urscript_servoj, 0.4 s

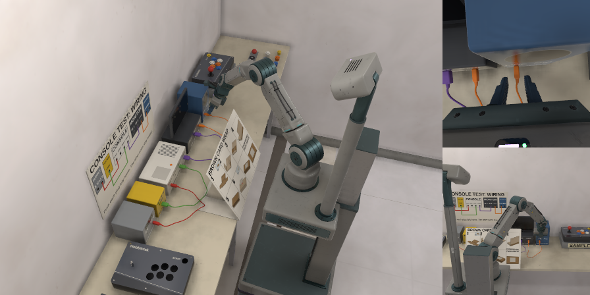R joints 33 47 -5 89 37 31 -70, 613 -340 86, 39 3 -92, 7 -100 0, 30. Torso joints 596. Base. Camera 28 1195 1505, 22 -66 -72, -94 -33 1
servoj([0.5731, 0.8234, -0.0901, 1.5476, 0.6457, 0.5437, -1.2161])
rq_move(186)
set_torso([0.596])
set_base([0.000, 0.000, 0.0000])

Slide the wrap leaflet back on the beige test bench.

servoj([0.5362, 0.6792, -0.1729, 1.5396, 0.5074, 0.8252, -1.2678])
rq_move(179)
set_torso([0.595])
set_base([0.000, 0.000, 0.0004])
